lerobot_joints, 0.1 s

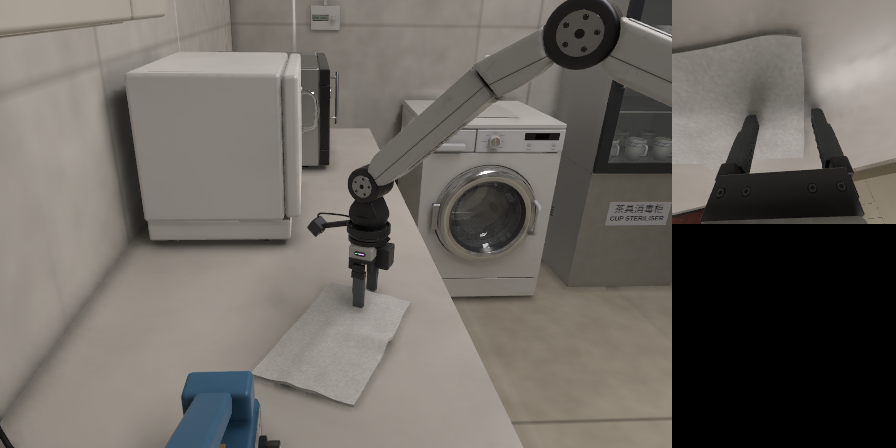R joints -11 62 74 3 45 -9, 651 113 17, -1 3 -100, 32 -95 -3, 54. Camera 190 705 461, 61 -68 -40, -74 -67 1
{"j1.pos": -11.2, "j2.pos": 62.3, "j3.pos": 73.5, "j4.pos": 2.6, "j5.pos": 44.6, "j6.pos": -9.4, "grip.pos": 79}

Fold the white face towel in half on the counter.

{"j1.pos": -11.2, "j2.pos": 62.7, "j3.pos": 73.3, "j4.pos": 2.6, "j5.pos": 44.3, "j6.pos": -9.4, "grip.pos": 79}
